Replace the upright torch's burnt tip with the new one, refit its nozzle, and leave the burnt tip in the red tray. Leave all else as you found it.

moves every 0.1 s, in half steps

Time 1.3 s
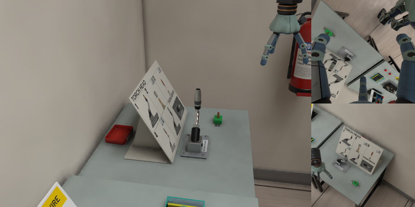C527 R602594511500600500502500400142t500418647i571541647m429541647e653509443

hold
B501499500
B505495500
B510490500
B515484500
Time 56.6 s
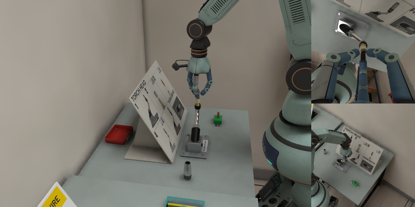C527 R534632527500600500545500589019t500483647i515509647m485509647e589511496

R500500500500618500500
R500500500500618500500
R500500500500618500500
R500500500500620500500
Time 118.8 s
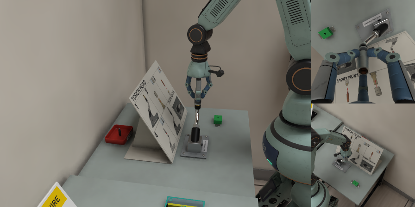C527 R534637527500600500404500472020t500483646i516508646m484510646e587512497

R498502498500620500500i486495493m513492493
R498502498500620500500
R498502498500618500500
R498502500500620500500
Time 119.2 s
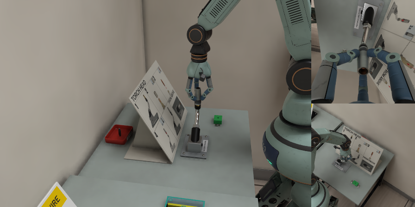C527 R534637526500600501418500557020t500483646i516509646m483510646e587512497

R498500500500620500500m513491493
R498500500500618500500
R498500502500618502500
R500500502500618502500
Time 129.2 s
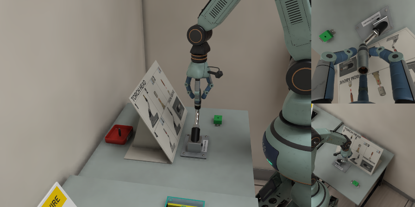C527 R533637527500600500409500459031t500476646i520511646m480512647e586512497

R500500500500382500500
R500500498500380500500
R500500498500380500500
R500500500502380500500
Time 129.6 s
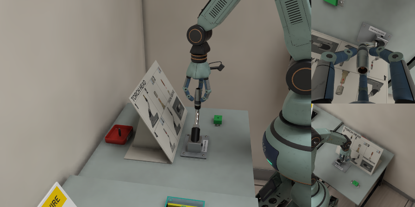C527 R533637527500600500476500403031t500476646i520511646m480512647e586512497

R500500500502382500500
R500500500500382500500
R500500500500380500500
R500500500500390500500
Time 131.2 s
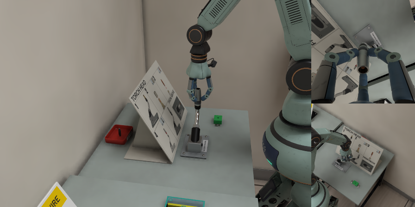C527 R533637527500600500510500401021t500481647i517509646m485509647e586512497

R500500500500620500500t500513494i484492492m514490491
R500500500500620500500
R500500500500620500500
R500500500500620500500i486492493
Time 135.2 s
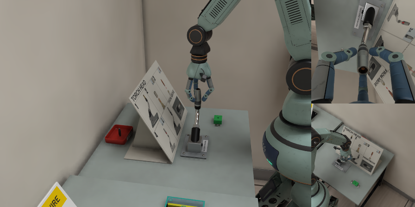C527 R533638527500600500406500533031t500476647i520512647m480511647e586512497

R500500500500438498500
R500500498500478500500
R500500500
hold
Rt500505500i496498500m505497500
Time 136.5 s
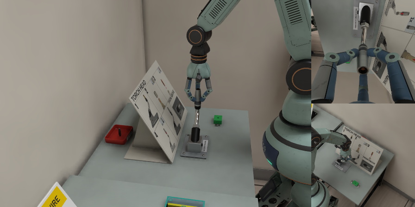C527 R534638527500600500425500566021t500482647i516508647m485510647e586512497

R500500500500608500500m515488491
R500500500500606500500
R500500500500606500500
R502500500500598502500
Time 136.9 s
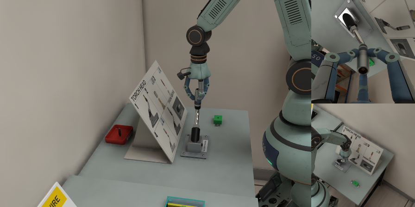C527 R533638527501600500497500600020t500482646i516508646m485510647e585512498

R502500500500562502500
R500498500500522500500t500508496i488497495m510490494
Rt500509496i486497494m510489494
R500500500t500511495i484497493m511487493
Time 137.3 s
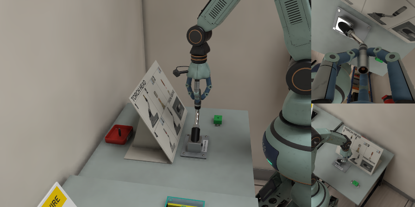C527 R534638527500600500524500597021t500482646i517507646m486510647e586512498

R500500500500504500500t500514493i480495490m515485490
R500500500500528500500t500519490i475492485m520482485
R500500500500552500500i474491485m521481485
R500498500500564500500m521481484
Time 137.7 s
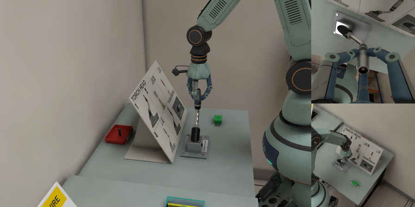C527 R534638527500600500543500590020t500482646i517507646m486511647e586512498

R500498500500566500500i474492485
R500498500500564500500i473494485m519478484
R502498498500558500500i472497485m518476484
R502498498500536500500i472498485m517474484
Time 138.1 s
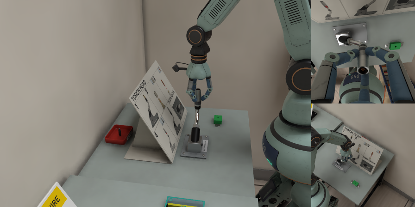C527 R533638527500600500579500562020t500482646i518504646m488513646e585512498

Ri471499485m516474484
hold
Rt501519490i470500485m516474484
Rt501515493i477496489m515482488
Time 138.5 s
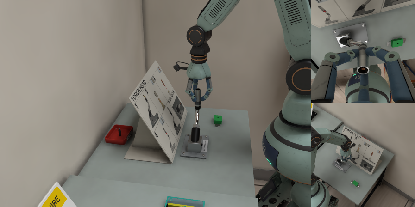C527 R534638527500600500582500558019t500482646i517505646m487511646e586512498

Rt500505498i492499497m505493497
Rt500499500i501499500m500501500
R500500500t500497500i503501500m497502500
Rt500495500i504502500m496502500
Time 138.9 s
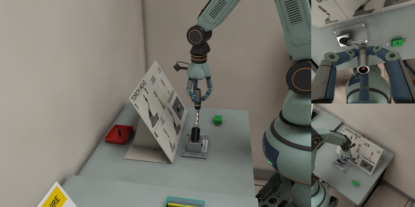C527 R534638527500600500582500557024t500480646i520505646m486513647e586512498

Rt500483500i513511500m482507500
Rt500483500i514513500m482507500
Ri510511500m485505500
Rt500496500i504506500m493502500
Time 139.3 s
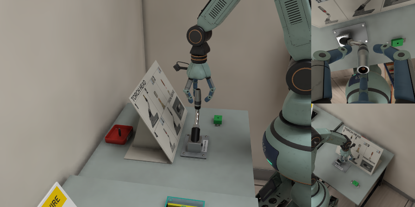C527 R534638527500600500582500557056t500463647i532516646m470519647e586512498

Rt500499500
R500496500
R500484500m500499500
R500466500t500494500i505503500m495502500
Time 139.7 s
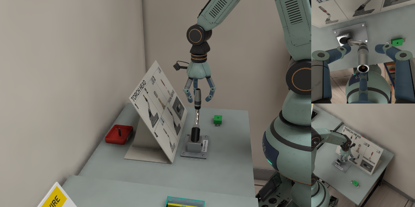C527 R534637527500600500582500557059t500462647i532518646m468519647e587512497

R498432500t500482500i516509500m484508500
R500404500t500471500i525515500m475515500
R510394496t500464500i531519500m468518500
R527400489t500473500i526515499m474515499
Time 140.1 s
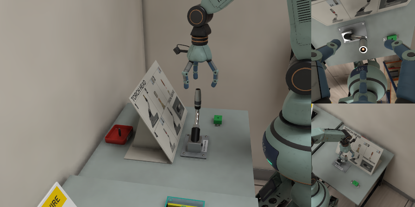C527 R534618526500600500582500557113t500434647i555532648m445532648e598508491

R551422476t500486500
R570450467t500495499
R564474469
R543488480
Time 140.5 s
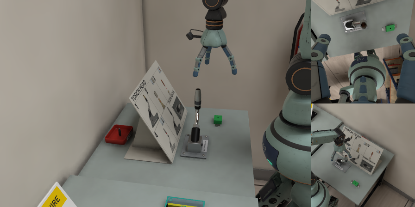C527 R547606520499600500582500557142t500419647i571541646m429541646e616506482

R520496491t500499500
hold
hold
hold
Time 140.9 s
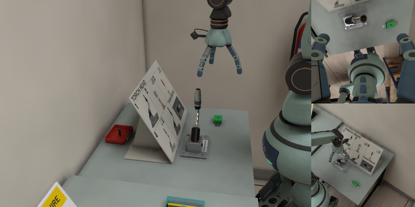C527 R549605519500600500582500557142t500418647i571541646m429541646e618506481

hold
hold
hold
hold
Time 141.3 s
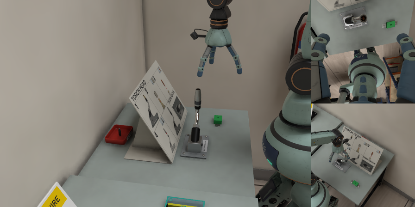C527 R549605519500600500582500557142t500418647i571541646m429541646e618506481

hold
hold
hold
hold
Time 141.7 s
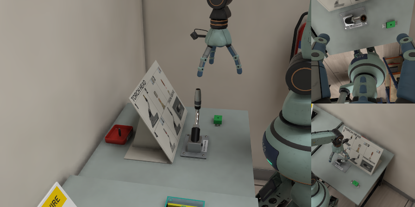C527 R549605519500600500582500557142t500418647i571541646m429541646e618506481

done
